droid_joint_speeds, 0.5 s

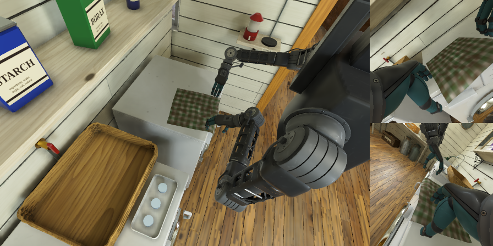R joints 9 52 -24 91 97 -78 -95, 407 -307 65, 2 12 -99, -18 98 12, 75, tips 15 2 124, 21 92 125, 4 92 125, -13 92 121. L joints 9 10 -80 108 -37 -101 87, 291 -53 62, 16 5 -99, -95 -25 -17, 74, tips 15 -2 124, 21 -91 125, 4 -92 125, -13 -92 122. Torso joints 503. Base. Camera 188 552 860, 26 -53 -80, -83 -54 9

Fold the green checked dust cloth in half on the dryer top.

[-0.57, 0.13, 0.33, 0.30, 0.16, 0.70, 0.30, 0.22, 0.000, 0.000, 0.000, 0.000, 0.000, 0.000, 0.000, 0.000, 0.000, 0.000, 0.000, 0.000, 0.01, 0.00, -0.07, -0.05, -0.11, 0.02, 0.05, 0.23, 0.000, 0.000, 0.000, 0.000, 0.000, 0.000, 0.000, 0.000, 0.000, 0.000, 0.000, 0.000, 0.001, 0.000, 0.000, 0.000]
